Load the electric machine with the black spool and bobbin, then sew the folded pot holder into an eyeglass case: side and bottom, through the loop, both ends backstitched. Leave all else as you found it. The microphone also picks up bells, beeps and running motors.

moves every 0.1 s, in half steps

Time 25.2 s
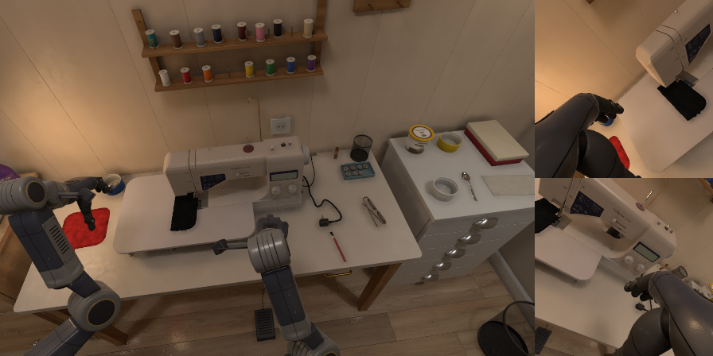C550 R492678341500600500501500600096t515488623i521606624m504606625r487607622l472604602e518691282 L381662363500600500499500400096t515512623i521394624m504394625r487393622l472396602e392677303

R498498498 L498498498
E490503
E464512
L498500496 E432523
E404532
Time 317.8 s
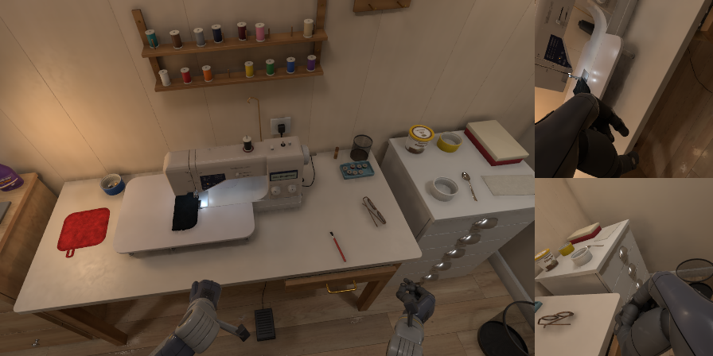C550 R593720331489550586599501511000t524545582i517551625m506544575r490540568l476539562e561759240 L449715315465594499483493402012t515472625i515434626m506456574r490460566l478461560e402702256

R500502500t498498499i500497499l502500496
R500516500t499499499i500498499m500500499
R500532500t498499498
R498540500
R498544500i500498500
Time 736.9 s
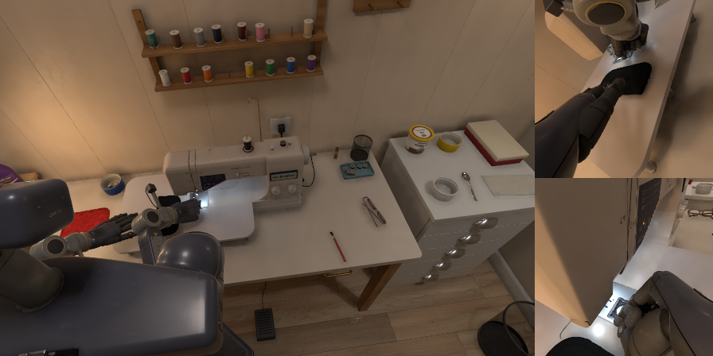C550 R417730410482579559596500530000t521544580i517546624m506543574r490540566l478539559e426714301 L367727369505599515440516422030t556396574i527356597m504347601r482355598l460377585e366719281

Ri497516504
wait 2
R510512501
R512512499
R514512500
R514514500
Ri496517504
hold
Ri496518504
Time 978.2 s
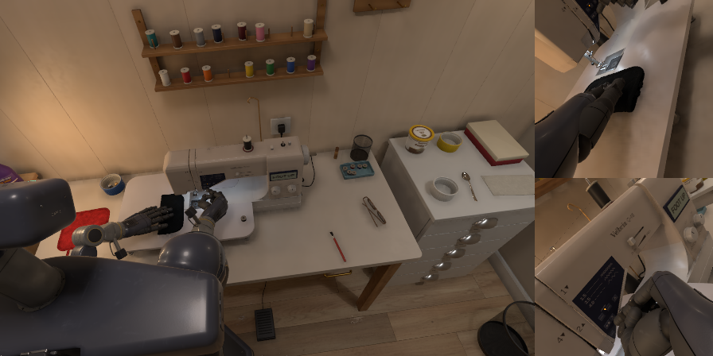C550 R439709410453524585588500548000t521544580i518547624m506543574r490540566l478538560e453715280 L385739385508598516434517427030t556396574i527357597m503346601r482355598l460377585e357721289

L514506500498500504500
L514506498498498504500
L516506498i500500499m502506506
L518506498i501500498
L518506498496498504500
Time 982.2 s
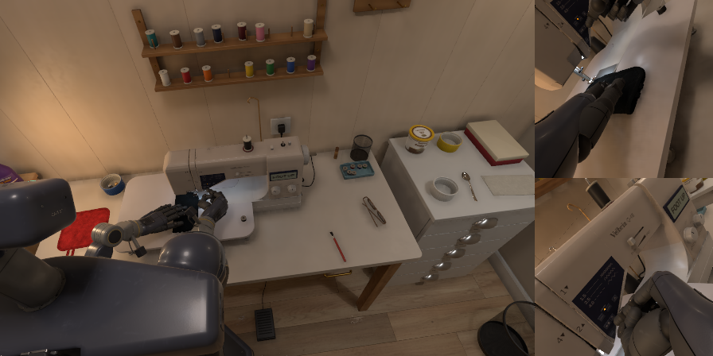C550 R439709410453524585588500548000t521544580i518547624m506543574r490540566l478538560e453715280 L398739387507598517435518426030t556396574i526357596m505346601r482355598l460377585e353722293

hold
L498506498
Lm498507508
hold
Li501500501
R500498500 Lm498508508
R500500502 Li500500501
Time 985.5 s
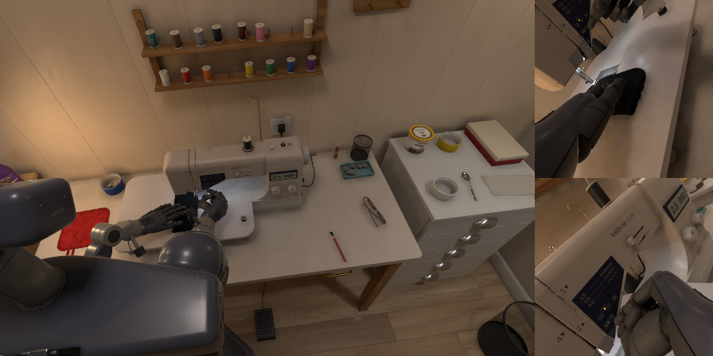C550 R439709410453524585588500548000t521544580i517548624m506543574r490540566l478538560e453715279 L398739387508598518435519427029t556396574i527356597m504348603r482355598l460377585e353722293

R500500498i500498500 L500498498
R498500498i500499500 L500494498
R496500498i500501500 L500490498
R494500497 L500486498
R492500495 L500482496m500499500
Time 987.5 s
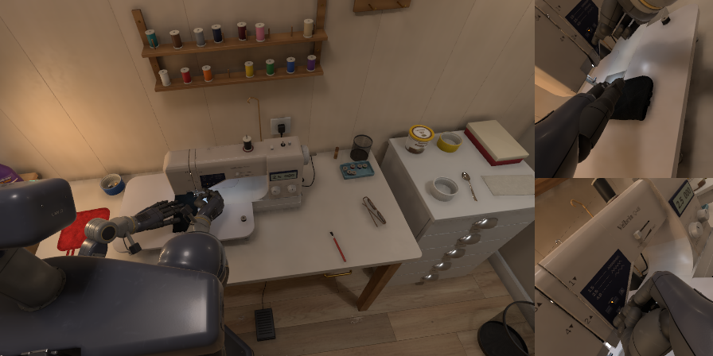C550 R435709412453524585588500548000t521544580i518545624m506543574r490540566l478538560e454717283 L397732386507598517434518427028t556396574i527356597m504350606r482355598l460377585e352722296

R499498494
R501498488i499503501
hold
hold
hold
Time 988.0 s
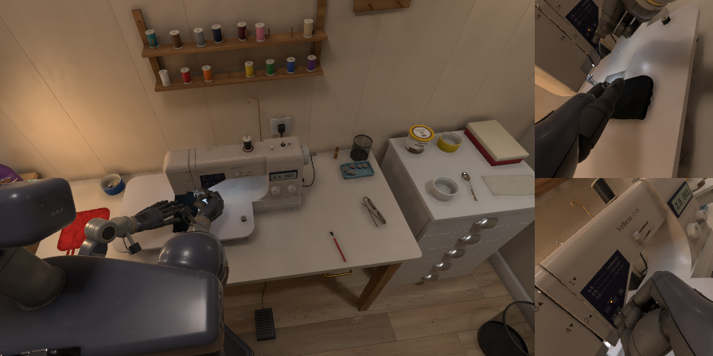C550 R435709411453524585588500548000t521544580i517547624m506543574r490540566l478538560e454716281 L397732386507598517434518427028t556396574i527357597m504350606r482355598l460377585e352722296

Ri500501500
R498500504
R497500510
R499500508i500502501
Ri500502501
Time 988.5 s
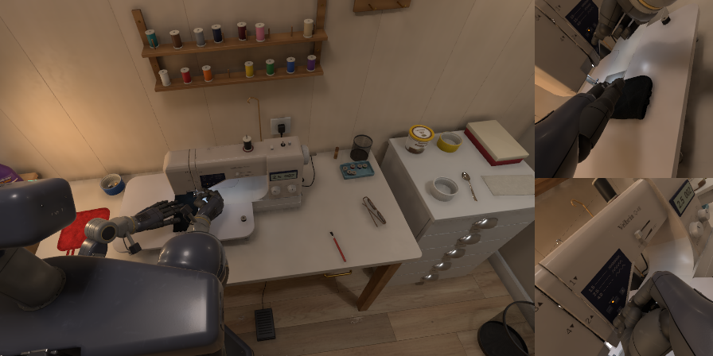C550 R435709412453524585588500548000t521544580i518545623m506543574r490540566l478538560e454717283 L397732386507598517434518427028t556396574i527357597m504350606r482355598l460377585e352722296

R501500494
R501498490i499504501
R502498486i499504501
R502498486i499502501
R501498490i500502501
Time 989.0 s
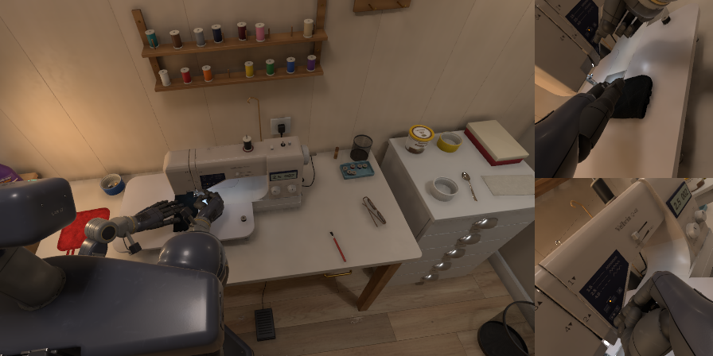C550 R436709410453524585588500548000t521544580i517547624m506543574r490540566l478538560e453715280 L397732386507598517434518427028t556396574i527357597m504350606r482355598l460377585e352722296

hold
R500500498
hold
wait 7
R500498504
R499500510
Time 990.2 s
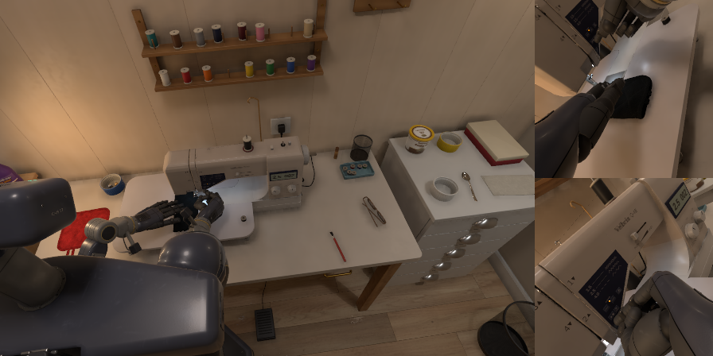C550 R436709410453524585588500548000t521544580i518548625m506543574r490540566l478538560e453715280 L397732386507598517434518427028t556396574i527357597m504350606r482355598l460377585e352722296

R499500512
R499500510
R499498506
hold
R498498496i499503501
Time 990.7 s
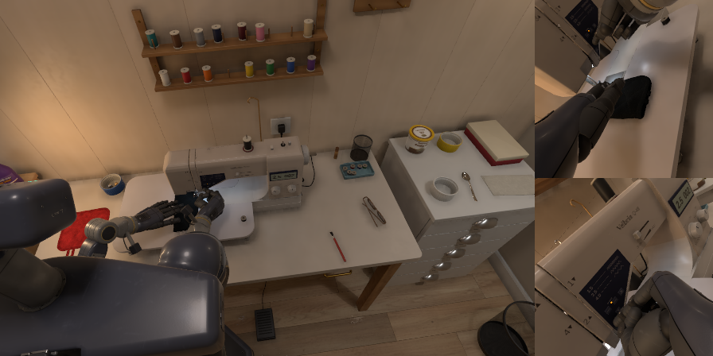C550 R436710412454524585588500548000t521544580i518546624m506543574r490540566l478538560e454717283 L397732386507598517434518427028t556396574i527357597m504350606r482355598l460377585e352722296

R499498490
R499498492
hold
Ri500499500
hold
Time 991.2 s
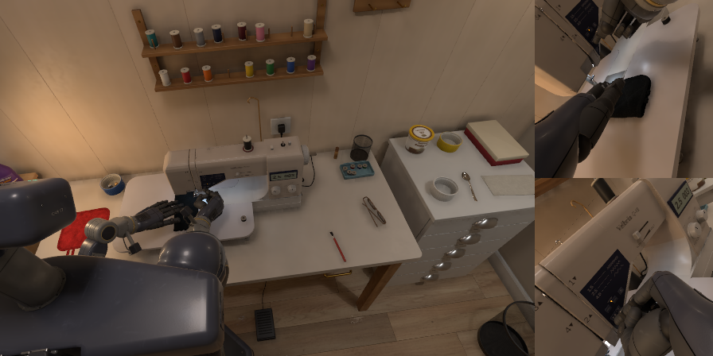C550 R435709411453524585588500548000t521544580i517548625m506543574r490540566l478538560e454716281 L397732386507598517434518427028t556396574i527357597m504350606r482355598l460377585e352722296

hold
hold
hold
hold
R500500504
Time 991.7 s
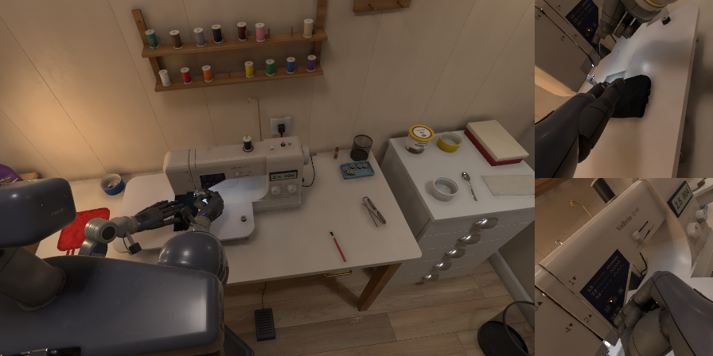C550 R435709411453524585588500548000t521544580i517548624m506543574r490540566l478538560e454716281 L397732386507598517434518427028t556396574i527357597m504350606r482355598l460377585e352722296

R499500510
R499498508
R498498502
R496498496
R497498492
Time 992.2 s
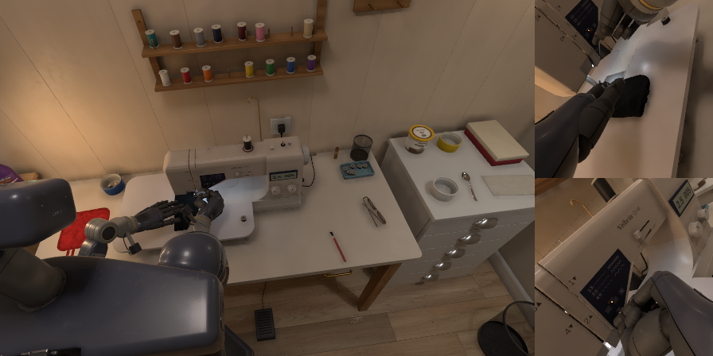C550 R435710412453524585588500548000t521544580i518546624m506543574r490540566l478538560e454716282 L397732386507598517434518427028t556396574i527357597m504350606r482355598l460377585e352722296

R499498488
R504498484i500502501
Ri500501500
R501500494
hold
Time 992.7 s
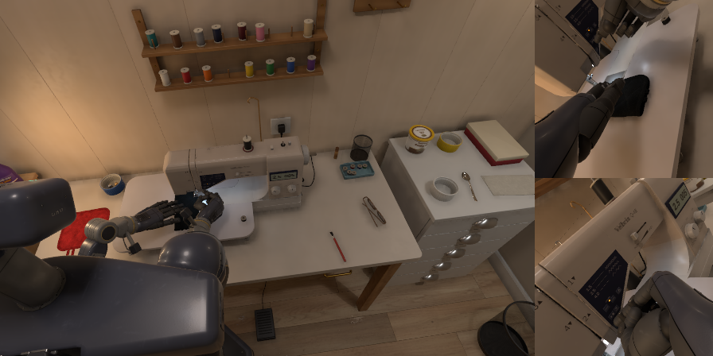C550 R436709410453524585588500548000t521544580i518546624m506543574r490540566l478538560e453715279 L397732386507598517434518427028t556396574i527357597m504350606r482355598l460377585e352722296

Ri500502501
Ri500502501
R500502498
R500506498
R498510498498500500500
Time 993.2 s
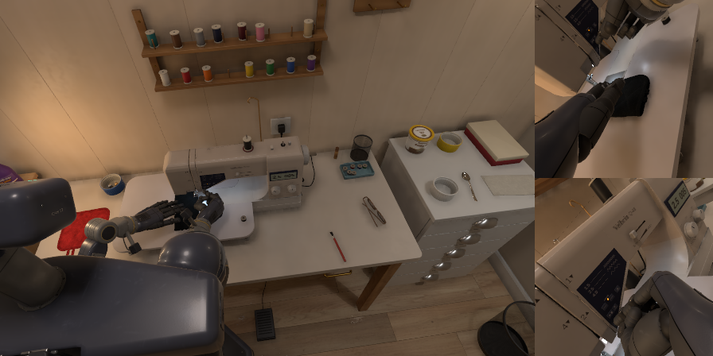C550 R436711410453524585588500548000t521544580i518548625m506543574r490540566l478538560e453715279 L397732386507598517434518427028t556396574i527357597m504350606r482355598l460377585e352722296

R498512498
R496512498
R498512498
R498510502
R497510506
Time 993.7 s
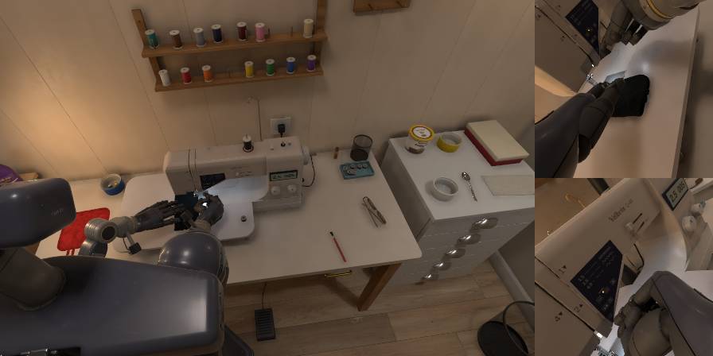C550 R435714410453525585588500548000t521544580i518548625m506543574r490540566l478538560e453715279 L397732386507598517434518427028t556396574i527357597m504350606r482355598l460377585e352722296

R497506506
R497504506
hold
hold
hold
R500496502
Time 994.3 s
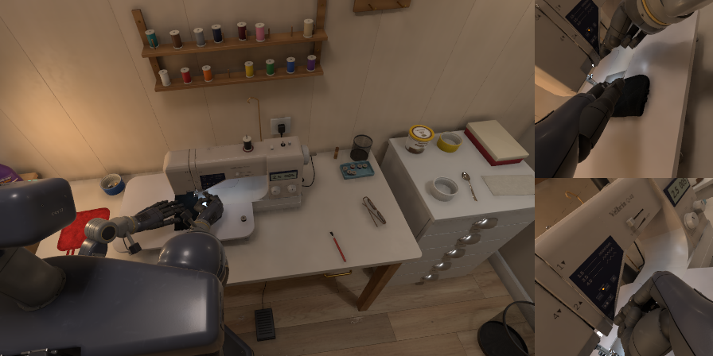C550 R434715411453525585588500548000t521544580i518548625m506543574r490540566l478538560e453716281 L397732386507598517434518427028t556396574i527357597m504350606r482355598l460377585e352722296

R501494508
R501494510
R501494508
hold
Ri499502501
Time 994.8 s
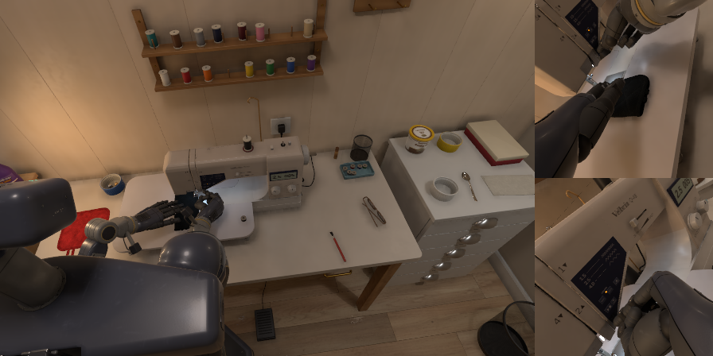C550 R435714413453525585588500548000t521544580i518546624m506543574r490540566l478538560e454717283 L397732386507598517434518427028t556396574i527357597m504350606r482355598l460377585e352722296

hold
Ri499503501
hold
Ri499504501
hold
R500496502i499504501
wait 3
Ri499505502
Ri499506502
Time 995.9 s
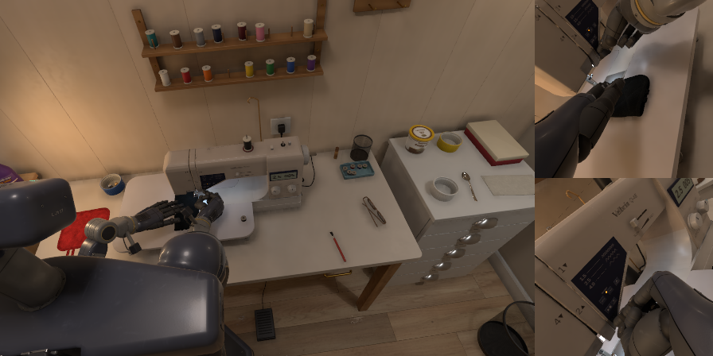C550 R435714413453525585588500548000t521544580i518546624m506543574r490540566l478538560e454717283 L397732386507598517434518427028t556396574i527357597m504350606r482355598l460377585e352722296

hold
Ri499507502
hold
R500498496
R501502492i498507502
R501504488i499507502
R499504488i500501500
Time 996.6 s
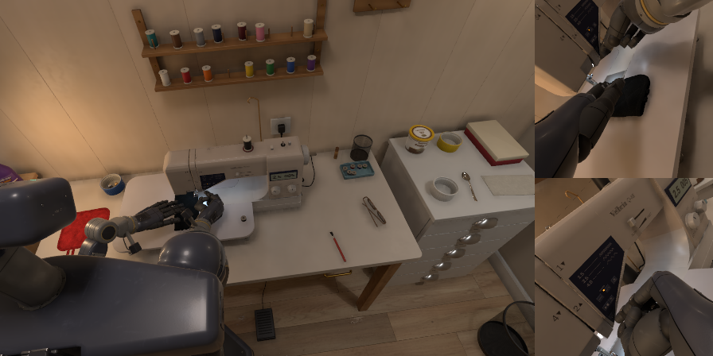C550 R435715412453525585588500548000t521544580i516552626m506543574r490540566l478538560e453716281 L397732386507598517434518427028t556396574i527357597m504350606r482355598l460377585e352722296

R499500492i501497499
Ri501496499
Ri500501500
Ri499501500
hold
R500498500
R500496504i500502501
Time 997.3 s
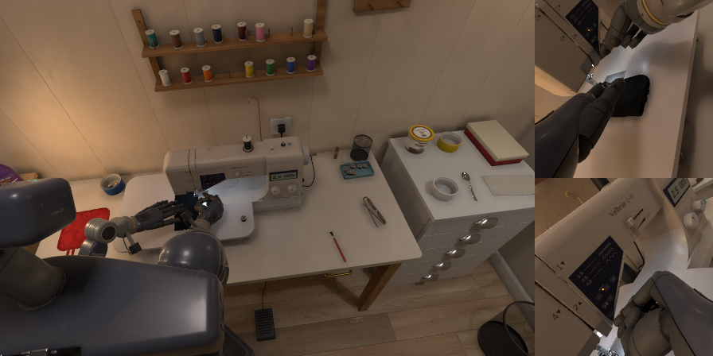C550 R434715411453525585588500548000t521544580i518546624m506543574r490540566l478538560e453716281 L397732386507598517434518427028t556396574i527357597m504350606r482355598l460377585e352722296

R499496506
R499496506
R502496504
R502496502
hold
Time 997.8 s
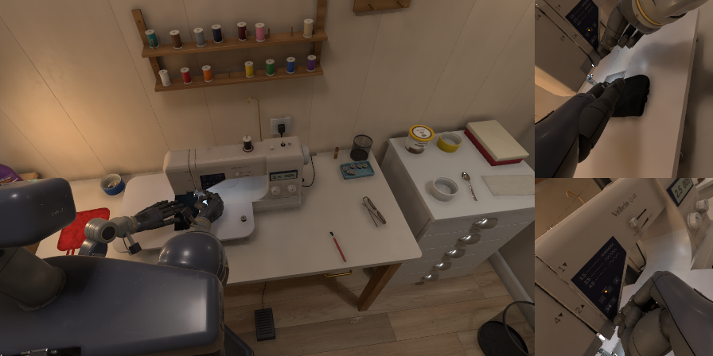C550 R434715413453525585588500548000t521544580i518547624m506543574r490540566l478538560e454717283 L397732386507598517434518427028t556396574i527357597m504350606r482355598l460377585e352722296

R500496502
hold
R500498498i499503501
hold
hold
Ri499503501
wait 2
Ri499503501
R500498500
Ri499504501
hold
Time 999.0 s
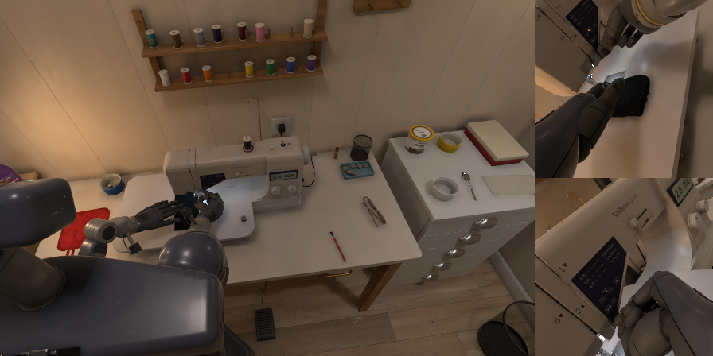C550 R434714413453525585588500548000t521544580i517547624m506543574r490540566l478538560e454717283 L397732386507598517434518427028t556396574i527357597m504350606r482355598l460377585e352722296

hold
hold
Ri499505502
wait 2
Ri499504501
Ri499503501
hold
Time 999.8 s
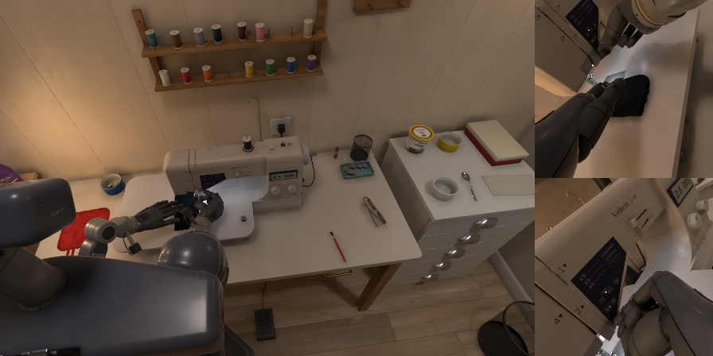C550 R435714413453525585588500548000t521544580i517548624m506543574r490540566l478538560e454717283 L397732386507598517434518427028t556396574i527357597m504350606r482355598l460377585e352722296

R499500494
R499502490i499504501
R502506486
R504504486i500499500
R501502490i500497499
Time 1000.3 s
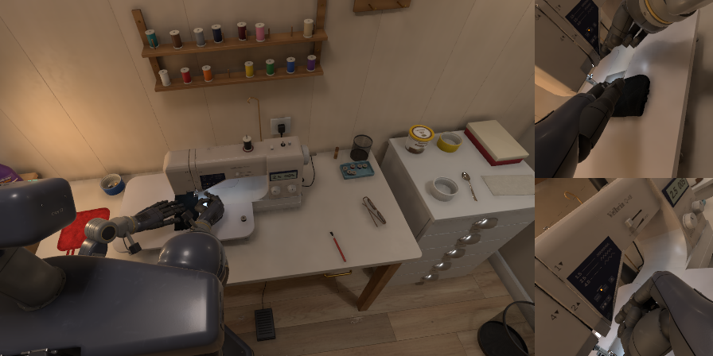C550 R435715411453525585588500548000t521544580i517550625m506543574r490540566l478538560e453715280 L397732386507598517434518427028t556396574i527357597m504350606r482355598l460377585e352722296

hold
hold
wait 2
R500498500
R500498504
R498498504
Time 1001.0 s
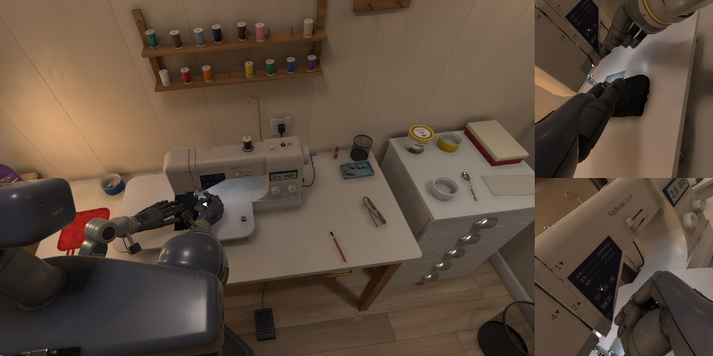C550 R435715411453525585588500548000t521544580i517548624m506543574r490540566l478538560e453716280 L397732386507598517434518427028t556396574i527357597m504350606r482355598l460377585e352722296

R498496502
R500496502
R500496504
hold
R500498502
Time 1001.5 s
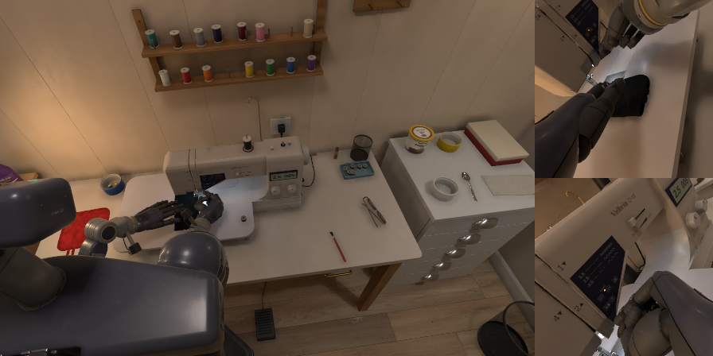C550 R434715412453525585588500548000t521544580i517548624m506543574r490540566l478538560e453716282 L397732386507598517434518427028t556396574i527357597m504350606r482355598l460377585e352722296

R500498502
R500496502
hold
R500498500
R500498500i500501501
R500498502
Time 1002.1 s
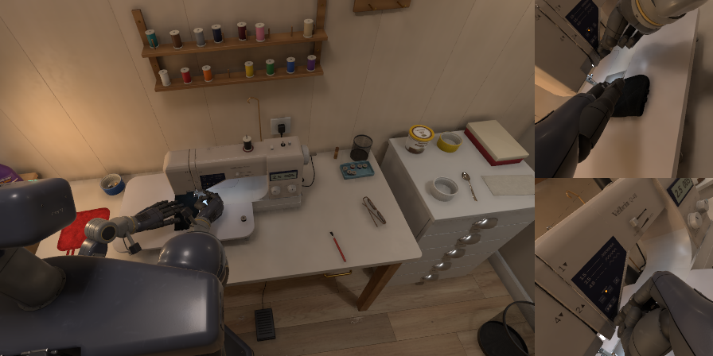C550 R434715413453525585588500548000t521544580i517547624m506543574r490540566l478538560e454717283 L397732386507598517434518427028t556396574i527357597m504350606r482355598l460377585e352722296

Ri500501500
R500496502
R500496504
hold
R498498498i499503501
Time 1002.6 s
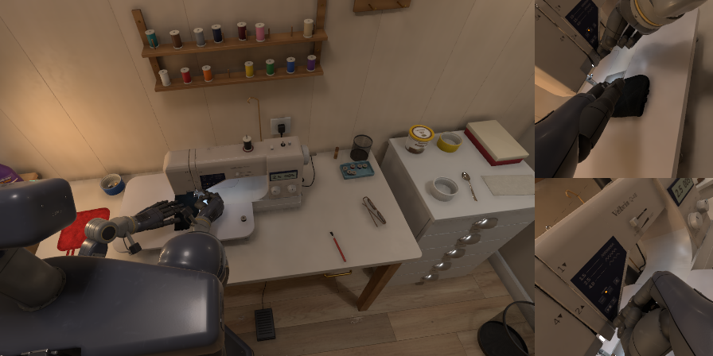C550 R435715414453525585588500548000t521544580i518544623m506543574r490540566l478538560e454717284 L397732386507598517434518427028t556396574i527357597m504350606r482355598l460377585e352722296

hold
Ri499504501
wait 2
R500498498i499505502
R499498494
R499498488i499505502
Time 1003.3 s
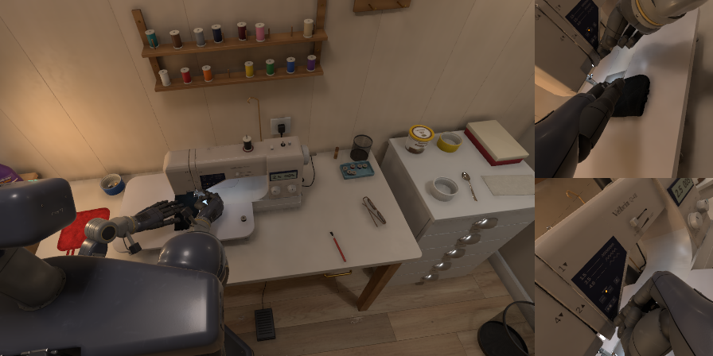C550 R434715413453525585588500548000t521544580i517546624m506543574r490540566l478538560e454717283 L397732386507598517434518427028t556396574i527357597m504350606r482355598l460377585e352722296

R500498486i499504501
R499496490i500499500
R499496492
R499496494
R500496496
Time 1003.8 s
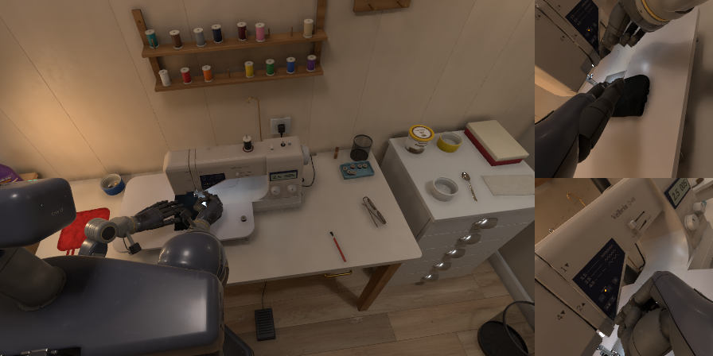C550 R434714411453525585588500548000t521544580i517549625m506543574r490540566l478538560e453716280 L397732386507598517434518427028t556396574i527357597m504350606r482355598l460377585e352722296

hold
hold
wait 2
R500498502
hold
R500498502
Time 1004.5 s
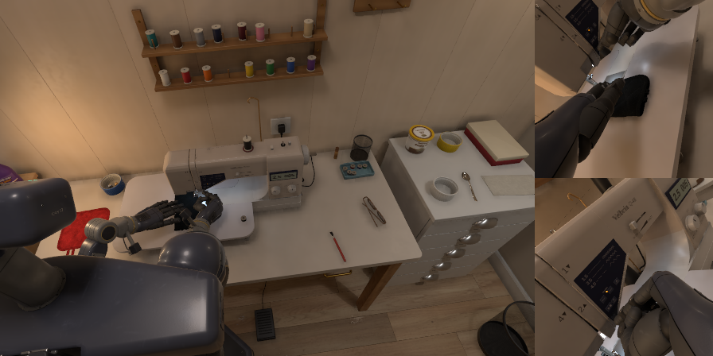C550 R434713411453525585588500548000t521544580i517548625m506543574r490540566l478538560e453716281 L397732386507598517434518427028t556396574i527357597m504350606r482355598l460377585e352722296

R500498502
R500498502
R500498502
R500498502
R500498502
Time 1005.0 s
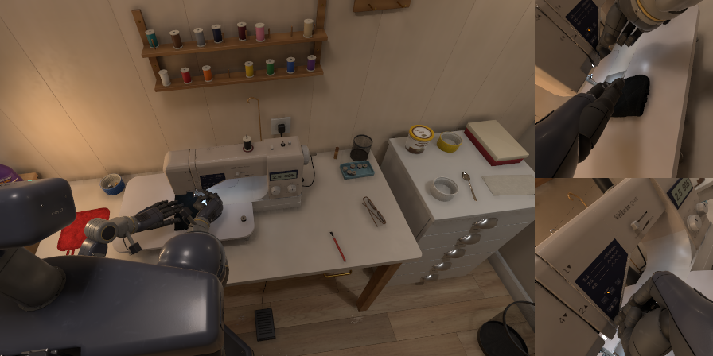C550 R434713412453525585588500548000t521544580i517548625m506543574r490540566l478538560e454716282 L397732386507598517434518427028t556396574i527357597m504350606r482355598l460377585e352722296

Ri500499500
R500498502
R498498502
R498498502i500501500
R500498504
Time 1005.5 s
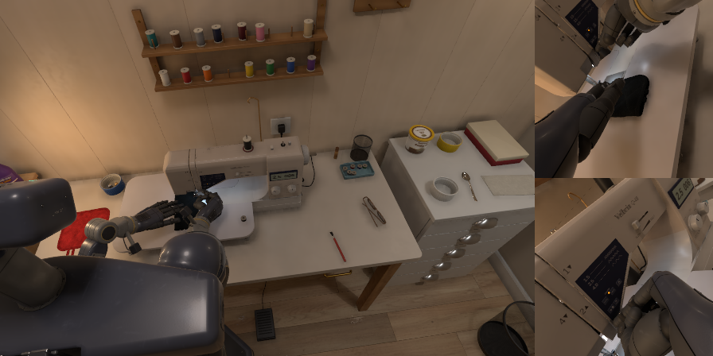C550 R434713413453525585588500548000t521544580i518545624m506543574r490540566l478538560e454717283 L397732386507598517434518427028t556396574i527357597m504350606r482355598l460377585e352722296

R500498498
Ri500502501
Ri499503501
Ri499503501
Ri499504501
